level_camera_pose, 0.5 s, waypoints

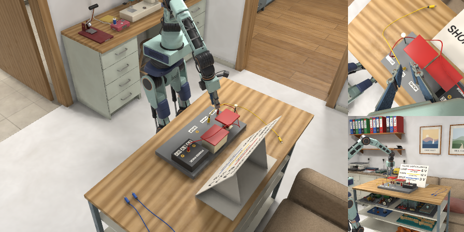R 214 1029 1261, 26 96 10, 37 0 -93, 26. Base. Camera 1201, 0 66 75, 100 -1 0
R553757565526596510537500407026 B500500500

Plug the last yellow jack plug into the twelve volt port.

R584756561496600495571499429026
